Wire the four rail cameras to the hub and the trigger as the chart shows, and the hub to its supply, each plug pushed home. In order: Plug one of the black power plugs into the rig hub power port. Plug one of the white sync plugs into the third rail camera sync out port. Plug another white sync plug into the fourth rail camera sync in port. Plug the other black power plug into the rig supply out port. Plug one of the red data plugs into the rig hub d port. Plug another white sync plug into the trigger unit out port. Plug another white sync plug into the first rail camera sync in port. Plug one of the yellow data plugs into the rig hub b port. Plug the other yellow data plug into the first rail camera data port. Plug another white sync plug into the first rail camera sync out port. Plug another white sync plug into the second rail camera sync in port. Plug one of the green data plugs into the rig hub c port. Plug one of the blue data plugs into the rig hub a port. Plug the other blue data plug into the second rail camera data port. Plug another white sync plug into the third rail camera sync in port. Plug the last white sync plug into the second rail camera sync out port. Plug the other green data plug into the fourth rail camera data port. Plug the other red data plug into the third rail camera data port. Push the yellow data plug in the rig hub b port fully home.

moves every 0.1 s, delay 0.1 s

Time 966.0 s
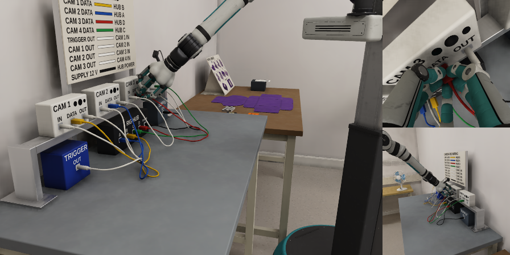C517 R454559549430568521565573480016t500485647i514493647m510514648r492513648l486495647e578455556

R503496500t500497500i504503499m499494495r497496497l496499500
R504496500t500499500m499495496l498499500
R504497500t500495500i505500499m502500497r496504499l495498500
R504498500t500493500i507498500m504506499r495510501l493498500
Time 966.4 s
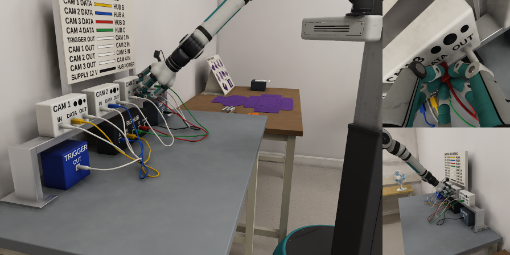C517 R455559549429568521565574480015t500482647i518495646m510509644r489508644l483494646e578453556

Rt500493500i506497500m505509500r496511502
Ri504498501m504510503r498509503
hold
Rm501504503
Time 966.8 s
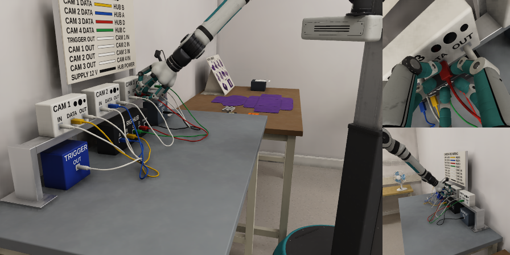C517 R455558549429567521564574480032t500474647i524492646m515516644r485519646l476492646e578452556

R503496501m500502502
R506487500
R510477499t500498500i502499500m501502500r499502500l498499500
R517475496500500498500
